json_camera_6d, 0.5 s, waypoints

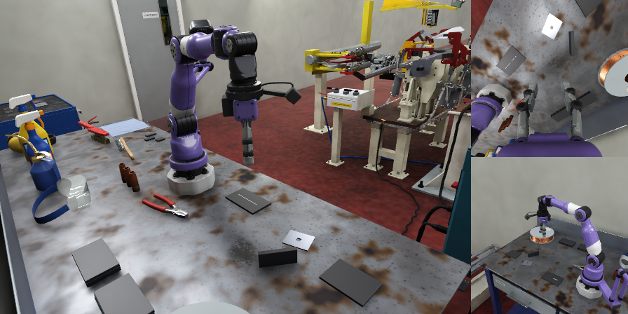R 26 -8 613, 8 91 42, -2 42 -91, 41. Camera 1366, -8 -91 -41
{"arm": {"position": [0.026, -0.008, 0.613], "rotation": [0.997, -0.059, -0.053, -0.023, 0.421, -0.907], "gripper": 0.041}}

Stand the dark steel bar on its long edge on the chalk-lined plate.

{"arm": {"position": [0.084, 0.167, 0.602], "rotation": [0.992, -0.116, 0.053, 0.095, 0.401, -0.911], "gripper": 0.040}}
